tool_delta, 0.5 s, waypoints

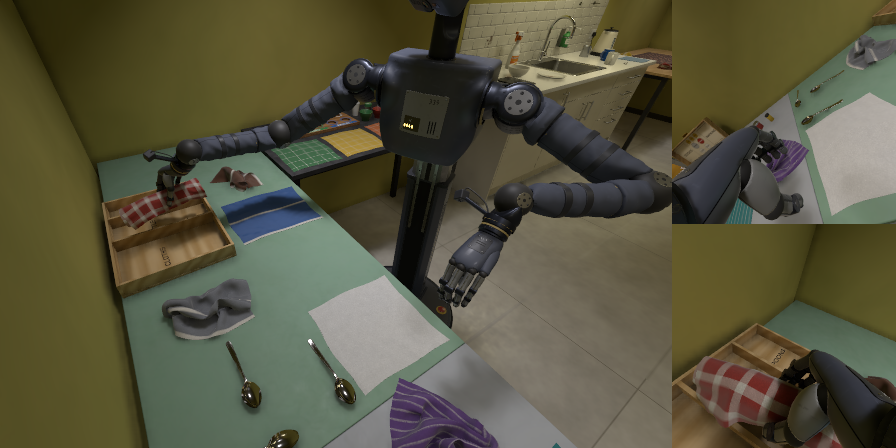R -560 608 920, -28 93 -24, -66 0 75, 52, tips 16 3 124, 20 71 127, 4 70 124, -13 68 122, -27 69 109. L 267 544 480, -9 99 -14, 74 16 65, 60, tips 15 -10 124, 21 -84 126, 4 -84 125, -12 -84 121, -27 -87 109. Base. Camera 732, 1 61 79, 100 -2 0

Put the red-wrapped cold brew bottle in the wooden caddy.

R493527533496500512485t500521499i500486497m500498499r500497499l500499500 L500500500500500500501t500500500i500500500m500500500r500500500l500500500 B500500500
